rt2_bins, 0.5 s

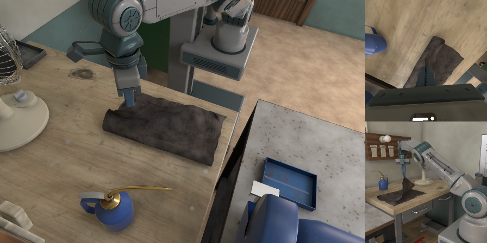R -68 -654 158, 0 -1 -100, -62 78 -1, 2. Camera 162 -979 590, -16 59 -79, 93 36 8

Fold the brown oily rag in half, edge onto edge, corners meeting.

0 100 163 112 128 128 128 253
